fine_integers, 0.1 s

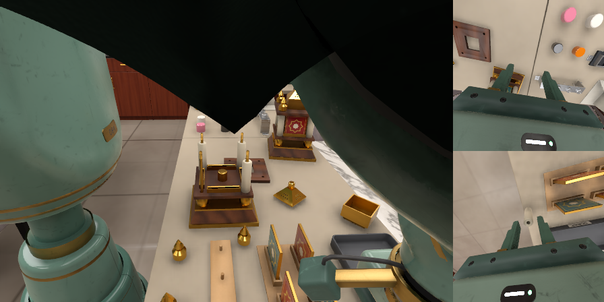R 488 -332 82, 0 0 -100, 0 100 0, 36. L 419 418 201, 0 0 -100, 7 100 0, 59. Base. Camera 325 -437 386, 7 89 -44, 100 -7 2
48849,-33218,8204,14,31403,21,3585,41850,41805,20120,1076,31377,29,5904,0,0,0

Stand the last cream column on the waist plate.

48972,-33280,6492,11,31393,21,3585,41857,41818,20109,1076,31378,27,5904,0,20,0
